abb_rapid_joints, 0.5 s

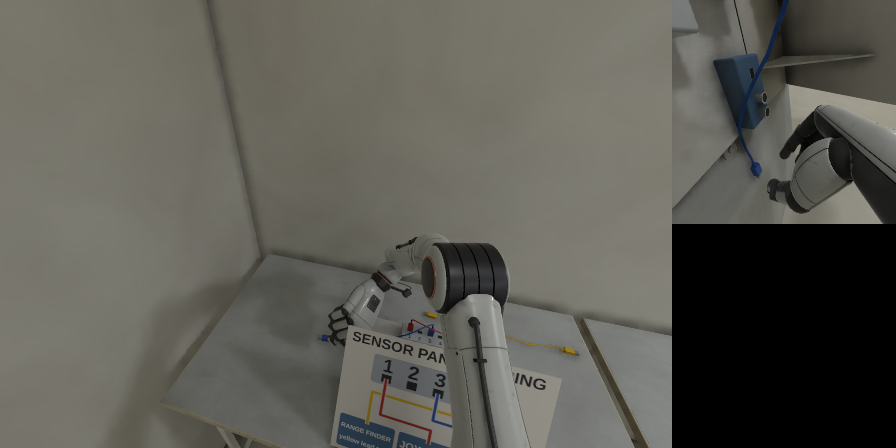R joints -13 50 85 -103 -108 8, 517 304 65, -5 74 -67, -100 -6 0, 22, tips 22 36 176, 22 97 178, 9 62 106, -14 57 94, -30 55 84. Torso joints 532. Base. Camera 27 178 815, 79 19 -58, 24 -97 0
MoveAbsJ [-12.8,50.1,84.6,-102.7,-107.9,8.2], vmax, fine, tool0;
g_MoveTo 21.8;
Set_thumb [21.5,36.2,176.3];
Set_index [21.8,96.8,178.0];
Set_middle [8.9,61.9,105.5];
Set_ring [-13.8,57.3,94.0];
Set_little [-29.9,55.2,84.2];
Set_torso [531.5];
Set_base [0.0,0.0,0.0];

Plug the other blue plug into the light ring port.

MoveAbsJ [-13.9,54.6,82.6,-104.0,-104.4,5.4], vmax, fine, tool0;
g_MoveTo 11.9;
Set_thumb [21.7,42.4,176.3];
Set_index [22.1,88.0,178.1];
Set_middle [8.8,62.0,105.6];
Set_ring [-13.9,57.4,94.0];
Set_little [-29.5,55.1,84.2];
Set_base [0.2,0.1,0.0];
